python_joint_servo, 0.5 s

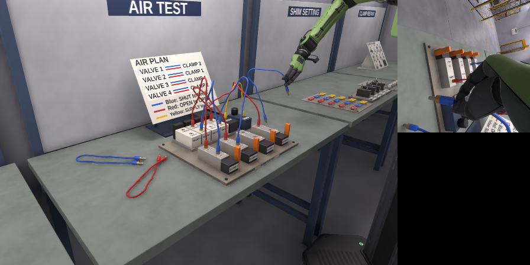R joints -50 94 108 16 13, 384 -354 1068, 53 -5 -85, 13 99 2, 0, tips 20 39 125, 21 57 126, 6 32 89, -10 43 110. Torso joints 923. Base. Camera 696 978 1361, 8 -92 -39, -100 -9 0
arm.servo_j([-0.880, 1.632, 1.884, 0.280, 0.221])
arm.gripper.move(0.000)
arm.move_thumb(0.020, 0.039, 0.125)
arm.move_index(0.021, 0.057, 0.126)
arm.move_middle(0.006, 0.032, 0.089)
arm.move_ring(-0.010, 0.043, 0.110)
torso.move(0.923)
base.move(0.000, 0.000, 0.000)

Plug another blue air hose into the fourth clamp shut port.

arm.servo_j([-0.833, 1.364, 1.949, 0.134, -0.033])
arm.move_thumb(0.020, 0.045, 0.123)
arm.move_index(0.021, 0.049, 0.123)
arm.move_middle(0.006, 0.033, 0.091)
arm.move_ring(-0.010, 0.041, 0.109)
